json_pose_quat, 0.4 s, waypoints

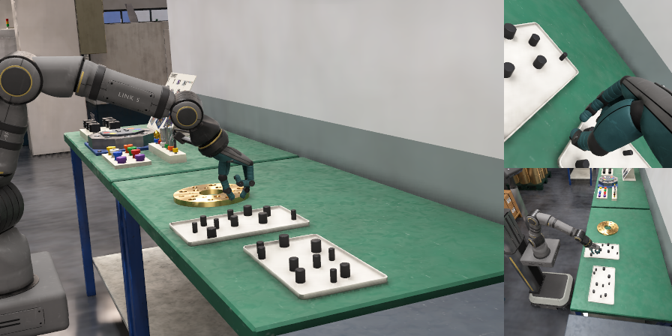R 543 -81 111, -1 0 -100, 100 6 -1, 5, tips 13 26 103, 14 51 103, 5 37 61. Base. Camera 71 -1336 441, 37 91 -20, 92 -38 -5
{"arm": {"position": [0.543, -0.081, 0.111], "rotation": [0.004, -0.687, -0.727, 0.001], "gripper": 0.005, "thumb": [0.013, 0.026, 0.103], "index": [0.014, 0.051, 0.103], "middle": [0.005, 0.037, 0.061]}, "base": [0.000, 0.000, 0.000]}

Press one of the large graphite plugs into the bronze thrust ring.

{"arm": {"position": [0.641, 0.043, 0.091], "rotation": [-0.002, -0.674, -0.739, 0.001], "gripper": 0.016, "thumb": [0.013, 0.019, 0.105], "index": [0.013, 0.060, 0.105], "middle": [0.005, 0.037, 0.062]}}
